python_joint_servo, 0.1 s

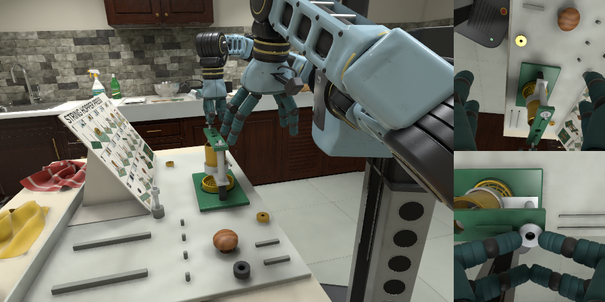R joints 113 16 -95 95 -68 90 -34, 408 10 187, 0 -1 -100, 39 -92 1, 13, tips 19 -14 109, 19 15 109, -19 6 108, -19 -6 108. L joints 129 95 -83 144 -53 103 89, 262 258 242, 14 -21 -97, 85 53 1, 112, tips 18 66 131, 19 -66 131, -19 -67 131, -19 66 131. Torso joints 656. Base. Camera 229 754 377, 19 -92 -34, -98 -18 -4
right.servo_j([1.980, 0.272, -1.658, 1.663, -1.179, 1.567, -0.598])
right.gripper.move(0.013)
right.move_thumb(0.019, -0.014, 0.109)
right.move_index(0.019, 0.015, 0.109)
right.move_middle(-0.019, 0.006, 0.108)
right.move_ring(-0.019, -0.006, 0.108)
left.servo_j([2.250, 1.659, -1.455, 2.507, -0.925, 1.805, 1.560])
left.gripper.move(0.112)
left.move_thumb(0.018, 0.066, 0.131)
left.move_index(0.019, -0.066, 0.131)
left.move_middle(-0.019, -0.067, 0.131)
left.move_ring(-0.019, 0.066, 0.131)
torso.move(0.656)
base.move(0.000, 0.000, 0.000)

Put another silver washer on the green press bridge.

right.servo_j([1.979, 0.274, -1.657, 1.665, -1.180, 1.565, -0.598])
right.gripper.move(0.000)
right.move_thumb(0.019, -0.010, 0.107)
right.move_index(0.019, 0.010, 0.106)
right.move_middle(-0.019, 0.004, 0.106)
right.move_ring(-0.019, -0.004, 0.106)
left.move_thumb(0.018, 0.066, 0.132)
left.move_middle(-0.019, -0.066, 0.131)
